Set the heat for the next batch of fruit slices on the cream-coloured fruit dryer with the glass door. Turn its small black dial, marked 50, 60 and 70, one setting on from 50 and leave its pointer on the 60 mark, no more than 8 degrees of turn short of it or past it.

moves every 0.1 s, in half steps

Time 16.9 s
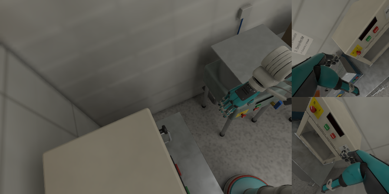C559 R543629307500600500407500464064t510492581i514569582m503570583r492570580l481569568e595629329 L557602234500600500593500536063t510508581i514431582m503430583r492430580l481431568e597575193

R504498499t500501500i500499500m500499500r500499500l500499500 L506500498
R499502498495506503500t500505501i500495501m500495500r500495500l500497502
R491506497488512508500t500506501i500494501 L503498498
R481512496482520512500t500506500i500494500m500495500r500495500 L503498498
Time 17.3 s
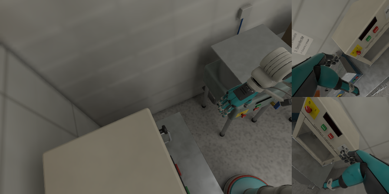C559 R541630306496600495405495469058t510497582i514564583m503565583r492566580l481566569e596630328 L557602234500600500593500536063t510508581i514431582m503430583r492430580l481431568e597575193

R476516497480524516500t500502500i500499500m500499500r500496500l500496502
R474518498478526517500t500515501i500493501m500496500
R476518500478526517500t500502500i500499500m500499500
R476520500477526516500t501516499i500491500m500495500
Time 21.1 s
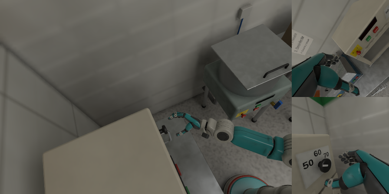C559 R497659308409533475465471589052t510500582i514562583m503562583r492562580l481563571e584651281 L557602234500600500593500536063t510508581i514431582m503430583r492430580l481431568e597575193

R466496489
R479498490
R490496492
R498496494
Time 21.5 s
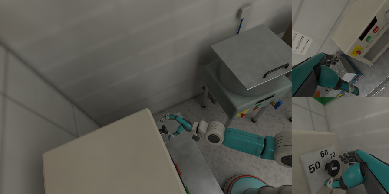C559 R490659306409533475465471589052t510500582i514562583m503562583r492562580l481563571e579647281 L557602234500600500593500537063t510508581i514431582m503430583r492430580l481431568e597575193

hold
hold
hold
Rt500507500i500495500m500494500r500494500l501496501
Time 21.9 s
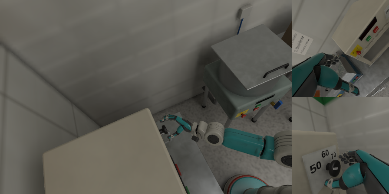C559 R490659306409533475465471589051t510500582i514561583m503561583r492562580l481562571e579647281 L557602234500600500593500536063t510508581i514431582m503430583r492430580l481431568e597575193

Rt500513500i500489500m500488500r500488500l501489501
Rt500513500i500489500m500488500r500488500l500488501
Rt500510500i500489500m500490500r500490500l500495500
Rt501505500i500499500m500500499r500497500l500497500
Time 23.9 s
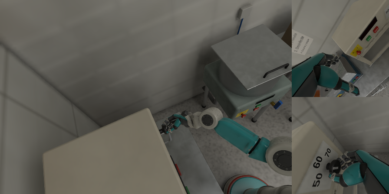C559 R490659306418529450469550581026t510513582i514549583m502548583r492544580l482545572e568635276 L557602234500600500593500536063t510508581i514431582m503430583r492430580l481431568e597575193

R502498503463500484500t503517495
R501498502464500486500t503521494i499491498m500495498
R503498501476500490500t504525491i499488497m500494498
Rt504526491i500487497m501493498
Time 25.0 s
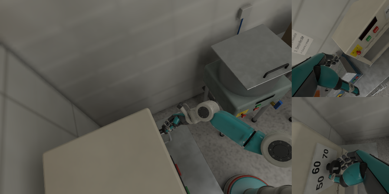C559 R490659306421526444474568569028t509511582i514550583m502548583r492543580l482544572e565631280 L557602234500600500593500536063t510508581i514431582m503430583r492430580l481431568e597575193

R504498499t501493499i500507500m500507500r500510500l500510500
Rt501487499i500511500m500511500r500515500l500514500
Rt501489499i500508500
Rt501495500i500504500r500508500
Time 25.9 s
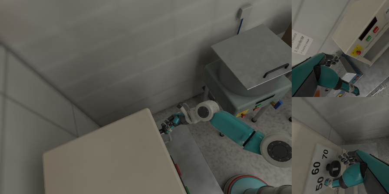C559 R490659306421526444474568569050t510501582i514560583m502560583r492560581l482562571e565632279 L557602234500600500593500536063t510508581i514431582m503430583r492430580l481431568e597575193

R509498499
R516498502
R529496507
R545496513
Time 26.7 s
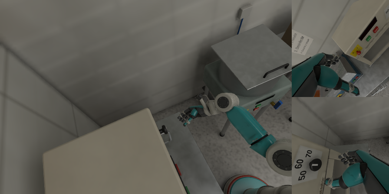C559 R507659313421526445474568569049t510502582i514560583m502560583r492560581l482562571e570638275 L557602234500600500593500536063t510508581i514431582m503430583r492430580l481431568e597575193

R529498507
R510498501
hold
hold
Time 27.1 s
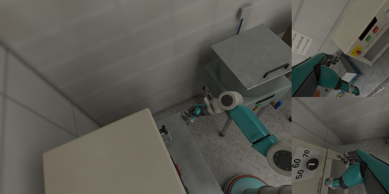C559 R509659313421526444474568569049t510502582i514560583m502560583r492560581l482562571e571639275 L557602234500600500593500536063t510508581i514431582m503430583r492430580l481431568e597575193

hold
hold
hold
hold
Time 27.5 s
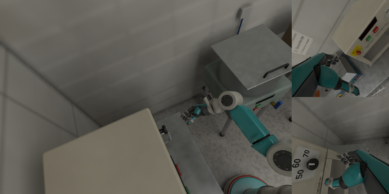C559 R509659313421526444474568569049t510502582i514560583m502560583r492560581l482562571e571639275 L557602234500600500593500536063t510508581i514431582m503430583r492430580l481431568e597575193

hold
hold
hold
hold
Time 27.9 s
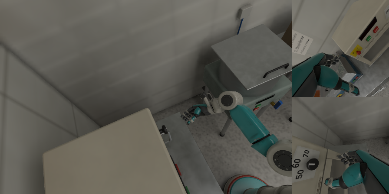C559 R509659313421526444474568569049t510502582i514560583m502560583r492560581l482562571e571639275 L557602234500600500593500536063t510508581i514431582m503430583r492430580l481431568e597575193

done
